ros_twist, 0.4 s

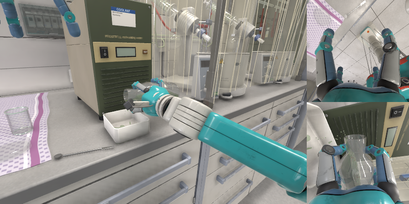R 564 -267 112, 100 0 0, 0 -81 58, 82, tips 0 -37 122, 25 0 123, 0 59 123, -67 0 120. L 419 -12 273, 0 0 -100, 0 -100 0, 126, tips 0 73 123, 73 0 123, 0 -73 123, -73 0 123. Camera 155 -51 246, 79 -51 -33, -54 -84 0

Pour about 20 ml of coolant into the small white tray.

right_twist: {linear: {x: 0.000, y: 0.000, z: 0.000}, angular: {x: 0.00, y: 0.00, z: 0.00}}
right_gripper: {position: 0.067}
right_thumb: {thumb_x: 0.000, thumb_y: 0.000, thumb_z: 0.000}
right_index: {index_x: 0.000, index_y: 0.000, index_z: 0.000}
right_middle: {middle_x: 0.000, middle_y: 0.000, middle_z: 0.000}
right_ring: {ring_x: 0.000, ring_y: 0.000, ring_z: 0.000}
left_twist: {linear: {x: 0.000, y: 0.000, z: 0.000}, angular: {x: 0.00, y: 0.00, z: 0.00}}
left_gripper: {position: 0.126}
left_thumb: {thumb_x: 0.000, thumb_y: 0.000, thumb_z: 0.000}
left_index: {index_x: 0.000, index_y: 0.000, index_z: 0.000}
left_middle: {middle_x: 0.000, middle_y: 0.000, middle_z: 0.000}
left_ring: {ring_x: 0.000, ring_y: 0.000, ring_z: 0.000}
